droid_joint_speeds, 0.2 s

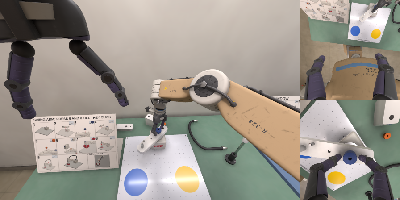R joints 99 -6 -144 48 -49 40 -156, 514 -163 139, 0 0 -100, 66 -75 0, 45, tips 0 -31 146, 0 31 147. L joints 170 -7 -124 81 -62 85 -96, 277 65 545, 0 0 -100, 0 -100 0, 126, tips 0 75 146, 0 -74 147. Torso joints 577. Base. Camera 103 -20 663, 79 -18 -58, -22 -98 0

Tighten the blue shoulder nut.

[0.00, 0.00, 0.02, -0.01, -0.03, 0.00, 0.05, 0.72, 0.000, 0.000, 0.000, 0.000, 0.000, 0.000, 0.00, 0.00, 0.00, 0.00, 0.00, 0.00, 0.00, 0.00, 0.000, 0.000, 0.000, 0.000, 0.000, 0.000, 0.000, 0.000, 0.000, 0.00]
